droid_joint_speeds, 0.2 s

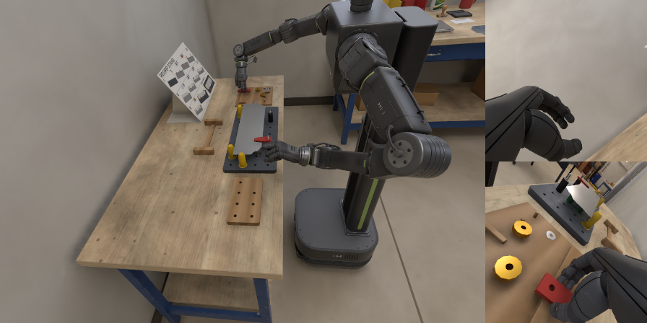R joints 60 51 -77 45 122 -78 -110, 512 -396 881, 1 0 -100, -2 100 0, 24, tips 12 20 105, 20 56 106, 5 56 105, -8 34 55, -18 33 50. L joints -55 72 -11 134 -89 -66 130, 349 305 1004, 86 1 -50, -50 -1 -86, 22, tips 13 -22 104, 20 -57 105, 5 -57 105, -8 -34 55, -18 -33 50. Torso joints 808. Base. Camera 273 950 1593, 17 -72 -68, -99 -13 -11

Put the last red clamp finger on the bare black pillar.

[0.07, 0.20, 0.01, 0.39, -0.03, 0.02, 0.23, 0.90, 0.002, 0.027, -0.013, -0.004, -0.018, -0.009, 0.000, -0.010, -0.006, 0.000, 0.000, -0.005, -0.001, 0.000, -0.005, -0.01, 0.01, 0.01, 0.00, -0.01, -0.01, 0.01, 0.73, 0.000, 0.000, 0.000, 0.000, 0.000, 0.000, 0.000, 0.000, 0.000, 0.000, 0.000, 0.000, 0.000, 0.000, 0.000, 0.000, 0.000, 0.000, 0.00]
